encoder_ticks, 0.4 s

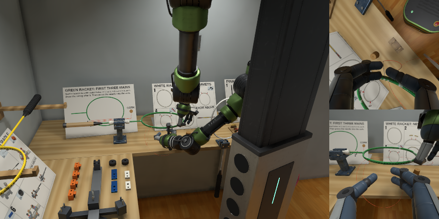R joints -72 11 38 -108 -49 -133, 414 102 910, 92 -30 -24, -28 -95 10, 29, tips 0 -24 145, 12 22 146, -12 22 146. L joints -37 15 66 -12 -98 -28, 459 -61 904, 16 -28 -95, -36 87 -32, 5, tips 0 12 129, 12 -11 130, -12 -11 130. Torso joints 845. Base. Camera -555 660 1561, 79 -45 -42, -49 -87 3
1233,2168,2482,815,1485,536,29,0,-24,145,12,22,146,-12,22,146,1622,2214,2795,1911,938,1724,5,0,12,129,12,-11,130,-12,-11,130,845,0,0,2048

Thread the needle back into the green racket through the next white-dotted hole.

1233,2168,2482,815,1485,536,29,0,-24,146,12,22,147,-12,22,147,1588,2217,2796,1928,887,1776,6,0,11,130,12,-11,130,-12,-11,130,845,0,0,2048
